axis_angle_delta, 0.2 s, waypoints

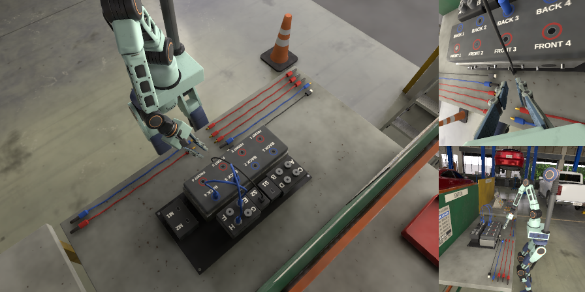R 381 -75 117, 35 40 -85, 32 -90 -30, 23. Base. Camera 881 -370 1161, -39 31 -87, 63 78 -1

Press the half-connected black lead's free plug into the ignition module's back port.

position: 1.0 0.2 -2.3; rotation: 0.25 -0.80 0.55 3.3
base: 0.0 0.0 0.0
